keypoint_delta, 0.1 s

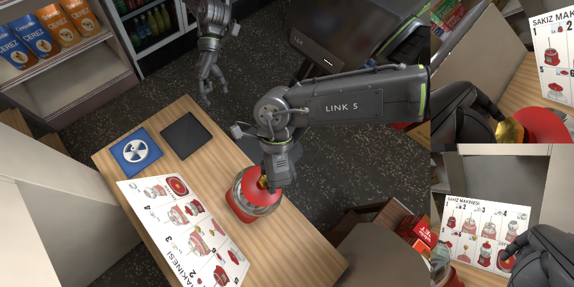R 0 472 354, 42 76 -49, -75 0 -66, 33, tips 13 8 105, 13 71 106, 5 37 63, -9 34 56, -18 33 50. L 124 499 116, 0 100 0, -24 0 97, 18, tips 12 -18 104, 12 -58 105, 6 -38 53, -9 -35 47, -18 -35 43. Base. Camera 1667, -1 92 40, 100 1 0

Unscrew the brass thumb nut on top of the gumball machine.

R500500500503500504496500498t500499500i500500500m500500500r500500500l499500500 L500499500508501487491501514t501497500i501504500m500500501r500499500l501500500 B500500500
